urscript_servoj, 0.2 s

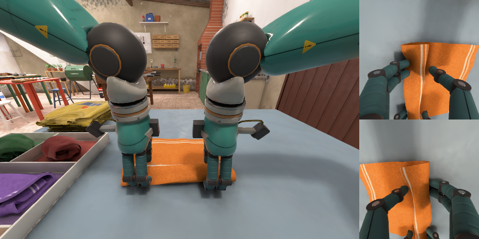R joints 84 43 -85 109 -111 75 88, 422 -70 26, 17 0 -99, -99 1 -17, 43, tips 0 -31 146, 12 29 147, -12 29 147. L joints 99 43 -103 109 -104 61 91, 429 80 26, 18 0 -98, 98 -1 18, 39, tips 0 28 146, 12 -28 147, -12 -27 147. Torso joints 481. Base. Head 0 24. Camera 201 0 250, 91 0 -41, 0 -100 0
servoj([1.4747, 0.7488, -1.4878, 1.9097, -1.9323, 1.3153, 1.5374]) # right
rq_move(169) # right
set_thumb([0.000, -0.031, 0.146]) # right
set_index([0.012, 0.029, 0.147]) # right
set_middle([-0.012, 0.029, 0.147]) # right
servoj([1.7232, 0.7592, -1.7980, 1.9093, -1.8199, 1.0570, 1.5877]) # left
rq_move(177) # left
set_thumb([0.000, 0.028, 0.146]) # left
set_index([0.012, -0.028, 0.147]) # left
set_middle([-0.012, -0.027, 0.147]) # left
set_torso([0.481])
set_base([0.000, 0.000, 0.0000])
set_head([0.0000, 0.4215])

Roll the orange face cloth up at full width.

servoj([1.4745, 0.7483, -1.4872, 1.9086, -1.9311, 1.3161, 1.5360]) # right
set_index([0.012, 0.030, 0.147]) # right
servoj([1.7225, 0.7585, -1.7981, 1.9081, -1.8197, 1.0572, 1.5868]) # left
rq_move(176) # left
set_thumb([0.000, 0.029, 0.145]) # left
set_index([0.012, -0.027, 0.147]) # left
set_middle([-0.012, -0.028, 0.147]) # left
set_base([0.000, 0.000, 0.0001])
